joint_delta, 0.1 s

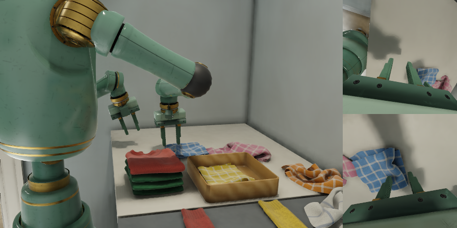R joints 65 25 -91 96 86 -94 37, 427 -82 844, 8 1 -100, -91 41 -7, 43. L joints 14 14 -49 123 50 -131 -14, 344 68 870, 33 -3 -94, 86 -39 32, 36. Torso joints 380. Base. Camera -233 -977 1222, 58 78 -24, 81 -59 1

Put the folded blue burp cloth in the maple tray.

R490495499486487511490500 B500500500
